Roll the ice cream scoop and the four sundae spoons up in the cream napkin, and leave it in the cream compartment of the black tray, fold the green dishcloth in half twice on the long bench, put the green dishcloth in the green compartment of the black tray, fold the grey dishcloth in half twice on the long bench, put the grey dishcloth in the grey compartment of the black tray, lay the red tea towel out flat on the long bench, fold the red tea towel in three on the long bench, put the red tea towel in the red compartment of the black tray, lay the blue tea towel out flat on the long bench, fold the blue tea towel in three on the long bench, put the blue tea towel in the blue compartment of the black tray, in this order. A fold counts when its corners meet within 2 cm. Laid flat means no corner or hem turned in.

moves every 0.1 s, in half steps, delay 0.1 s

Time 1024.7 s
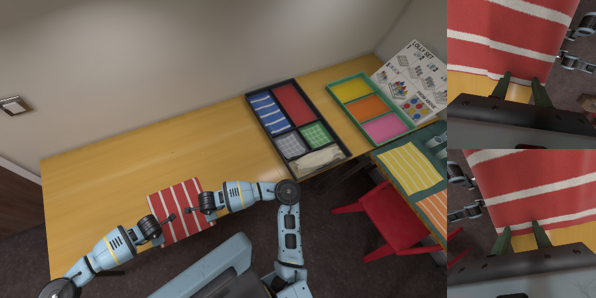C562 R493779310500600500459500591044e569710315 L441780286500600500541500409044e386710233

R502486494506500502509 L500486496506500502509
R504478489512500507500 L502476488513500505500
R507474481518500509500 L508474479519500507500
R513480473522500511500 L512482470522500509500
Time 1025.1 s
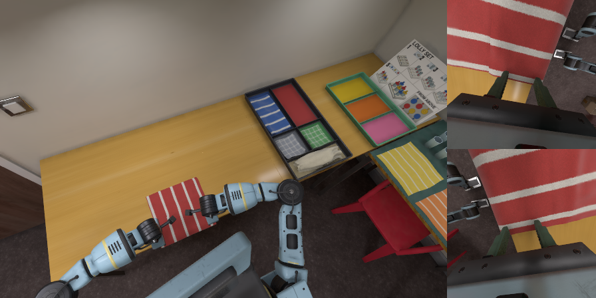C562 R494776308497600507459492591053e571708315 L441776284497600507540508409053e385708231

R514492469524502511500 L514494465522500511500
R515506472524502509500 L515506467524500511500
R512518475524500509500 L515516473525500512500e506488502
R506530485524500509500e490500503 L508528486524500511500
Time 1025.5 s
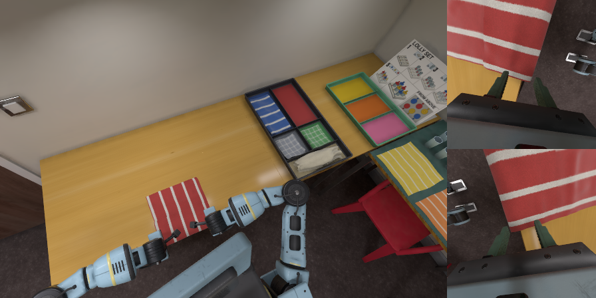C562 R497775302489596525461473588053e574705314 L444776277489596525539527412053e384704228

R500536496524500511505 L501536496522500511504
R492530510524500511500 L493532512524500511500
R488520519526500510500 L489520524526500510500
R489510524522500509497 L489510524522500509500
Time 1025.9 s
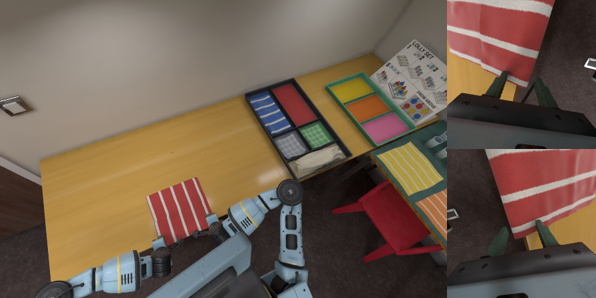C562 R497782302481589542464454582058e571707315 L444782277481589542536546419057e385706231

R492504521516500508495 L490502520517500507496
R498498512509500504500 L496494511509500504500
R501490503504500501496 L499488504503500503496
R503482499 L500482500
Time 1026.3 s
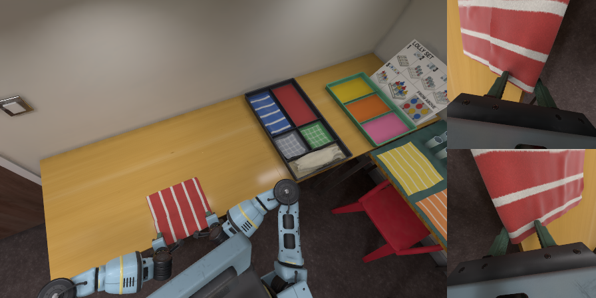C562 R495782305478583551467444576048e569709315 L442782281477583550534555424049e385708232

R503480497500500500496 L503478499500500500495
R501478496e504480495 L503476497e502478494
R501478498500500500497e504480495 L503478497
R501482498e504486495 L501484498
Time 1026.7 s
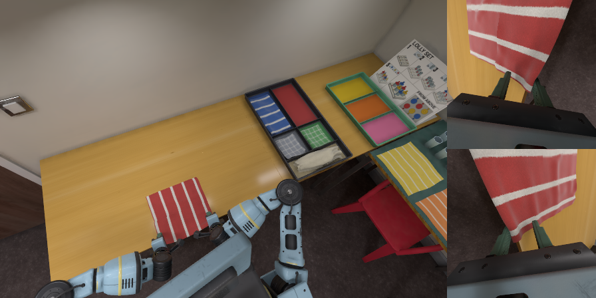C562 R496777305477583551467444576041e570706314 L443777280477583551534556424044e386705231

R501488498 L500488500
hold
L500496500500500500503
hold
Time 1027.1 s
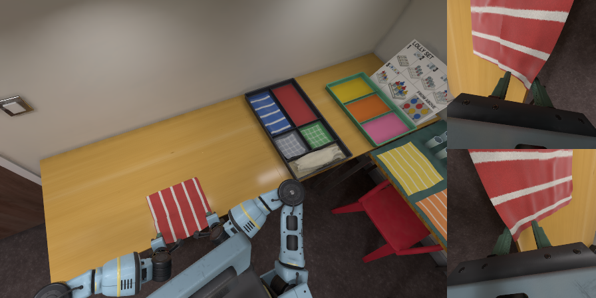C562 R496775304477583551467444576042e571704314 L443775280477583551534556424044e386703231

L500500500500500500495
hold
hold
hold
R500500500500500500494 L500502500500500500494
